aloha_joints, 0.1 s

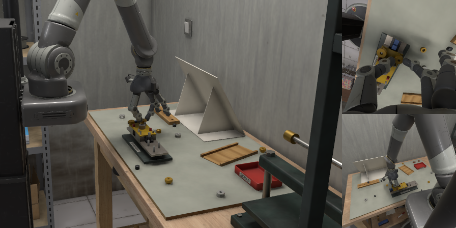R joints -37 25 -6 129 -2 30 -11, 407 212 108, 0 0 -100, 87 50 0, 18, tips 0 -22 175, 30 106 170, 0 20 177, -30 106 171. Torso joints 883. Base. Camera 55 -1498 707, 25 91 -32, 97 -25 3
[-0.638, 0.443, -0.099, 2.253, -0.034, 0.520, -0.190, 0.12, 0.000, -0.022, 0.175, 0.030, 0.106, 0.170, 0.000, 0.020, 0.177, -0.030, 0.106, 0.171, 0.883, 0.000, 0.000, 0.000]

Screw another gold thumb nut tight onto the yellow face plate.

[-0.732, 0.450, -0.202, 2.252, 0.065, 0.527, 0.034, 0.02, 0.000, -0.014, 0.172, 0.030, 0.098, 0.175, 0.000, 0.007, 0.173, -0.030, 0.099, 0.175, 0.883, 0.000, 0.000, 0.000]
